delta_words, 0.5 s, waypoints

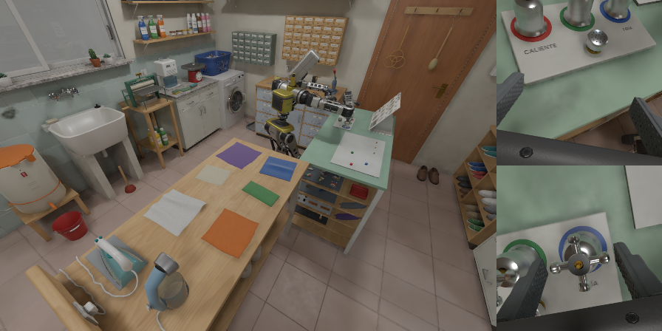R 928 845 1755, 25 95 -16, -52 0 -85, 70. L 872 845 2015, 34 63 -70, -90 0 -43, 110. Base. Camera 1797, 0 63 78, 100 -1 0

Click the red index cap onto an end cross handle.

R left 4 up 40 near 10 tipaway 0 close 2 L right 0 B500500500
